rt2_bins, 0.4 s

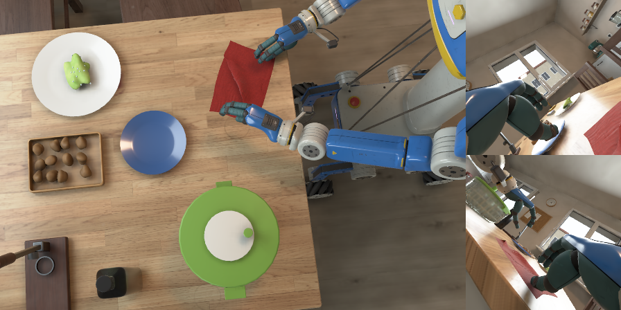R 467 -89 781, 69 32 -65, 58 28 76, 30, tips 15 24 125, 21 69 125, 4 70 125. L 577 87 855, 69 -32 -65, -59 28 -76, 43, tips 15 -17 125, 21 -75 126, 4 -76 125. Base. Camera 620 470 2160, -2 -21 -98, -99 11 0

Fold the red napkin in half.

0 128 128 128 128 128 128 157 129 127 127 128 128 128 128 128 128 62 120 119 128 128 128 167 128 129 127 128 129 128 128 129 128 128 128 128
